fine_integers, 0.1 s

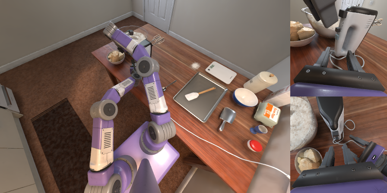R 562 -416 175, -1 -47 -88, -100 3 0, 29. L 519 -437 87, 68 -68 -28, -70 -71 0, 53. Camera 16 -44 690, 35 -33 -88, -69 -72 0
56229,-41556,17543,19166,-19771,4793,2936,51940,-43720,8676,20368,-8396,15258,5311

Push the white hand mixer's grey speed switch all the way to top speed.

56274,-41573,17493,19169,-19768,4786,2936,53292,-45015,7274,19550,-8076,16035,5311
